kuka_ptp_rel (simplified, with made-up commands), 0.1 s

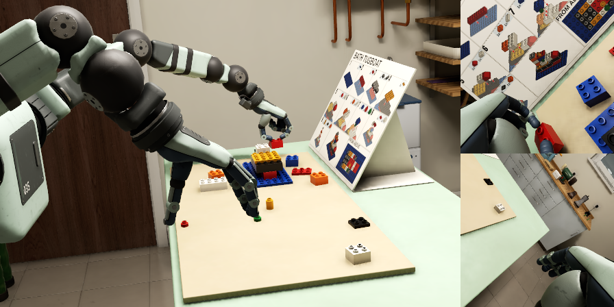R joints 158 69 53 103 77 -15 -68, 463 -371 213, 0 0 -100, 98 21 0, 81, tips 13 -10 103, 18 89 104, 3 89 105, -11 90 102. L joints 124 34 -14 56 -11 -27 -18, 620 529 61, 0 0 -100, -98 -20 0, 11, tips 15 -21 92, 14 -54 92, 5 -37 54, -8 -34 50. Torso joints 603. Base. Camera 496 -1109 490, 0 96 -27, 100 -2 -8

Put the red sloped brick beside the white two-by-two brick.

L: PTP_REL {A1 0.07, A2 -0.01, A3 -0.03, A4 0.09, A5 0.00, A6 0.04, A7 -0.01}
L: GRIP(0.0)
L: SET_thumb({thumb_x -0.7, thumb_y -0.9, thumb_z -1.2})
